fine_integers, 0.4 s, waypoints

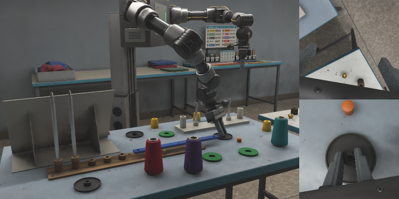R 523 -261 20, 43 -15 -89, -33 -95 0, 20. L 573 263 273, 0 0 -100, 0 100 0, 110. Camera 649 -1589 485, -34 91 -22, 94 35 -2
52300,-26115,2013,29410,-4922,7060,2013,57311,26293,27302,5,-31406,-3,11000

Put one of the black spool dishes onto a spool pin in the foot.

52195,-26017,2893,29408,-4913,7061,1347,57298,26289,27320,29,-31407,-4,11000
